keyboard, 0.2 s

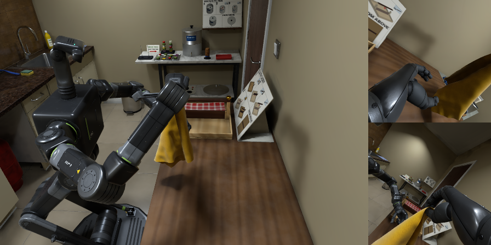R -53 391 803, 1 79 61, 2 -61 79, 0, tips 15 44 122, 23 54 124, 6 54 124, -10 43 56, -22 42 51. L -58 659 975, -5 10 -99, -100 0 5, 51, tips 15 -14 124, 23 -80 125, 6 -80 125, -10 -40 66, -21 -39 59. Base. Camera 833, -2 54 84, 100 4 0

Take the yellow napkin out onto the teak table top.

R> a1 r1 s1 q4 L> a1 f1 k2 x1
